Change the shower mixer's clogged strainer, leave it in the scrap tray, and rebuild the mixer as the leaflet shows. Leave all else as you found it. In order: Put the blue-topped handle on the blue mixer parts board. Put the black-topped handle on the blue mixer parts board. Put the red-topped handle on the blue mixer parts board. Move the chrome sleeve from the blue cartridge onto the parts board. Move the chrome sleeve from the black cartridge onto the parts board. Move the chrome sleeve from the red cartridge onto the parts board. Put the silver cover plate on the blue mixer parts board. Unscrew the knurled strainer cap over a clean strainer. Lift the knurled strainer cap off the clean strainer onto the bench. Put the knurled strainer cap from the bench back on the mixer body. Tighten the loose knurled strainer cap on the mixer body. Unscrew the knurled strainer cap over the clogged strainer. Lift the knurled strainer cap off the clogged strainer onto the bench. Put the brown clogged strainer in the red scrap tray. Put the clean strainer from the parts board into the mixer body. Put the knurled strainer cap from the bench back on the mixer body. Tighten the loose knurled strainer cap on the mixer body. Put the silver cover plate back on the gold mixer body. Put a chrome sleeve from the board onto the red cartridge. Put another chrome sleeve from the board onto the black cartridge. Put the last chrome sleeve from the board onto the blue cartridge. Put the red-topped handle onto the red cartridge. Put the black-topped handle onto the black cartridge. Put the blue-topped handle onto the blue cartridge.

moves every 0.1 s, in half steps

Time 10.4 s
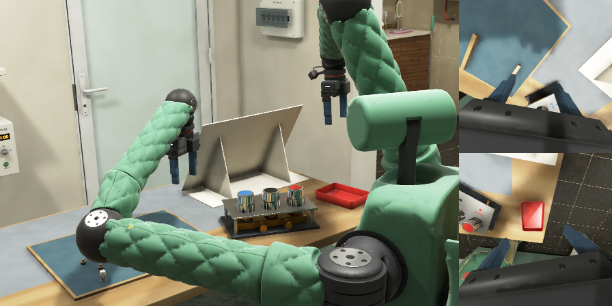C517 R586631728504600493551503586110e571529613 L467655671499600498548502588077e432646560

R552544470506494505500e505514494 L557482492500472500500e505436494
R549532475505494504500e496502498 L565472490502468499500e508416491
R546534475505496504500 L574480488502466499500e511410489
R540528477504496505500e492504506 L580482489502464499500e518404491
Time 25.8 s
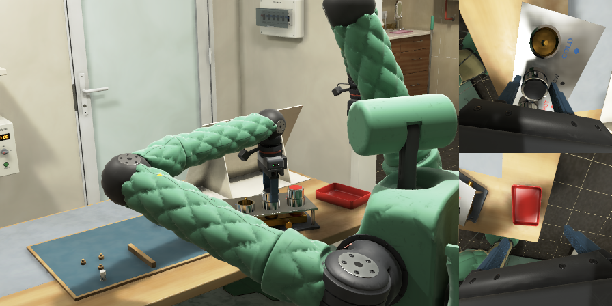C517 R601643720500600499546501589110e573531610 L527671669501600498476502597048e445619575

L500498497500500500460
L499498498501500502490
L499498498500500500490
L499498498500500500490
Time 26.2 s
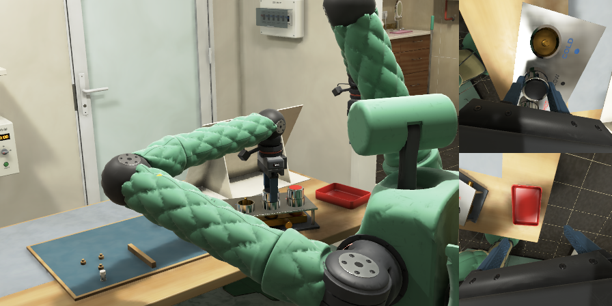C517 R601643720500600499546501589110e573531610 L527671669502600499476502597046e445619575

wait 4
L499496498
L499494498
L500492500
L500488500
L500484500
L502478499
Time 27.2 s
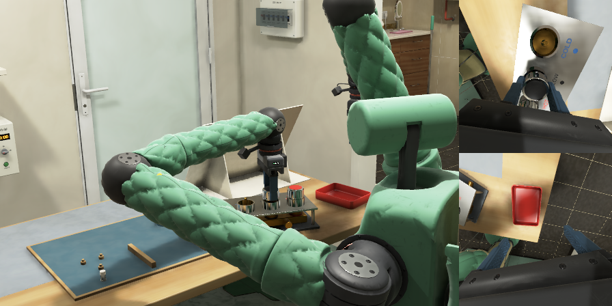C517 R601642720500600499546501589110e573531610 L527669669501600498476502597046e445618575

L502480499
L500478500
L500472500
L499466498
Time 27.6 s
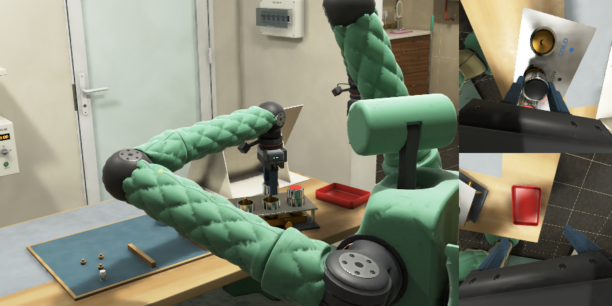C517 R601643720500600499546501589110e573531610 L527665669501600499476502597046e446616575

L498458497
L495454496
L480456497
L462462496
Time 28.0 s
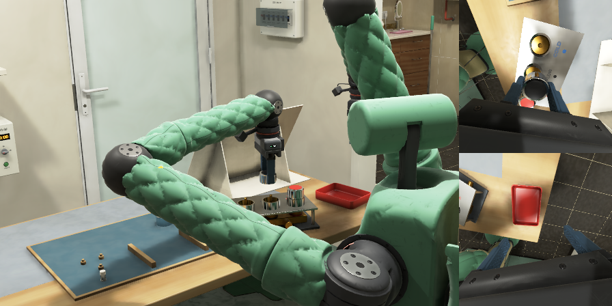C517 R601643720500600499546501589110e573531610 L524656669501600499476502597046e446613573

L442478494
L432494494e476512465
L425506494
L422510497
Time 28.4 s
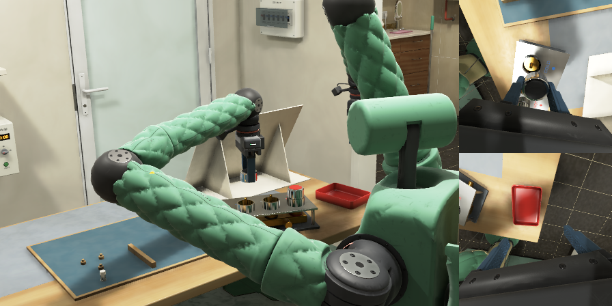C517 R601643720500600499546501589110e573530610 L509656668502600499476502597046e442614566

L418510498
L412506497
L407508493
L408512492
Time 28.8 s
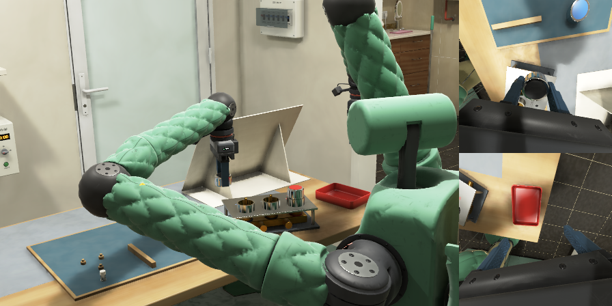C517 R601643720500600499546501589110e573530610 L491658668502600499476502597046e437618558

L410510494e480520465
L411506495
L409504497
L408508498
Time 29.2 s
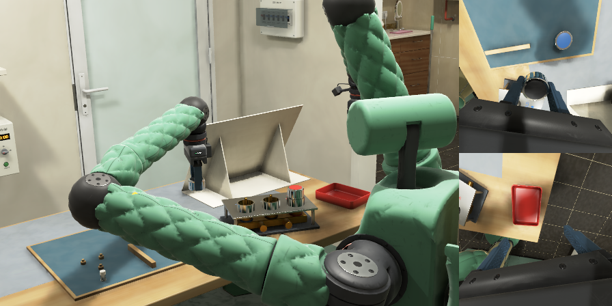C517 R601643720500600499546501589110e573530610 L471661668501600499476502597046e433622551

L405510497
L408508498
L408508495e492516483
L409510497
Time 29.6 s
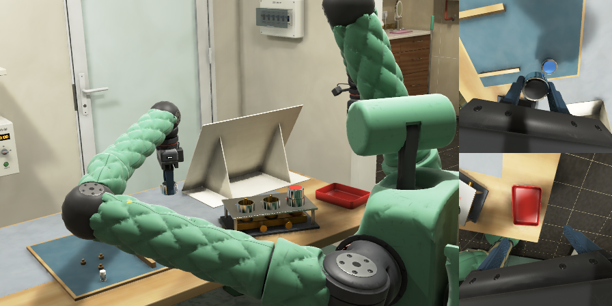C517 R601643720500600499546501589110e573531610 L452663668502600498476502597046e431625546

L415518495
L428530495
L444546495
L463554498e493532498
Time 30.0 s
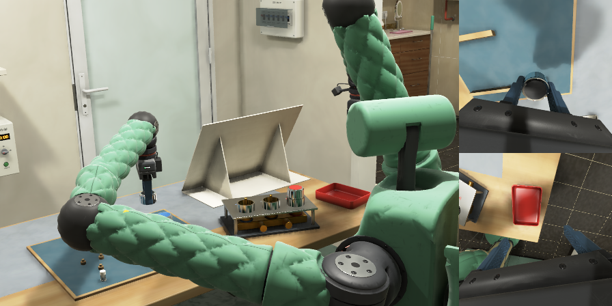C517 R601642720500600499546501589110e573531610 L438671667502600499476502597046e429630543

L476558498
L489554499
L496552498
L499548498
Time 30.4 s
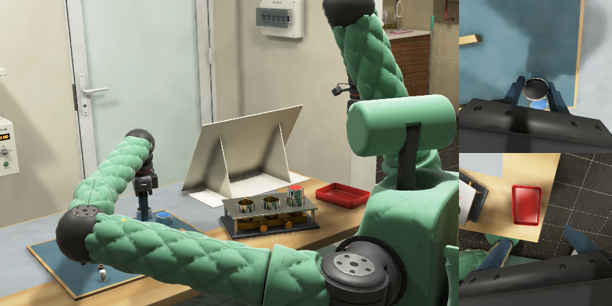C517 R601642720500600499546501589110e573531610 L435683667501600499476502597046e427636542

L502540499
L502530499e498518504
L502520499
L502512499
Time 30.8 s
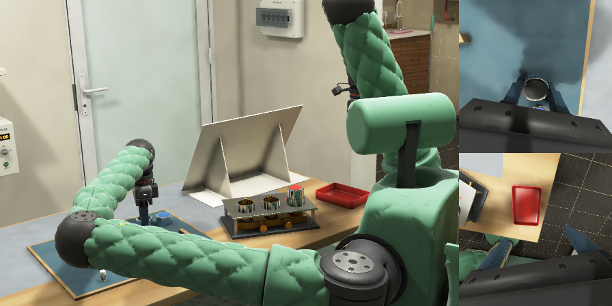C517 R601642720500600499546501589110e573530610 L435690667501600499476502597046e427639541

L504508499
L504504499
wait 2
L502496499
hold
